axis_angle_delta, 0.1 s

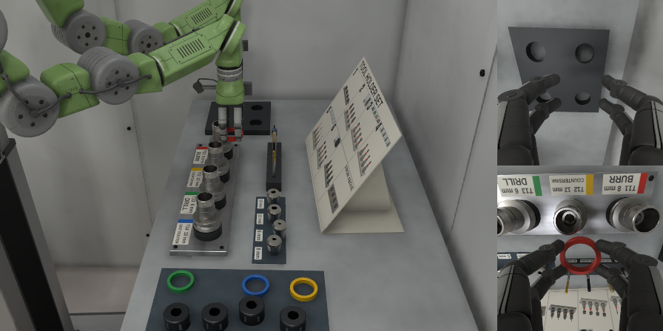R 488 153 148, 0 -1 -100, 6 100 -1, 38, tips 19 -27 146, 18 27 146, -18 27 146, -18 -26 146. L 485 523 117, 0 0 -100, 6 100 0, 52, tips 18 34 147, 18 -34 147, -18 -34 146, -18 35 147. Base. Camera 532 -1003 812, 0 83 -55, 100 -1 -3

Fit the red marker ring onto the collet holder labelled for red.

right position: -2.0 5.5 0.7; rotation: 0.99 -0.04 0.15 0.4; gripper: 2.3; thumb: -0.1 1.4 -0.4; index: 0.0 -1.8 -0.5; middle: 0.0 -2.0 -0.6; ring: 0.0 1.9 -0.6
left position: 0.0 0.0 0.1; rotation: -0.99 0.04 -0.12 0.1; gripper: 5.2; index: 0.0 -0.1 -0.1; middle: 0.0 -0.1 0.0; ring: 0.0 0.0 0.0
base: 0.0 0.0 0.0
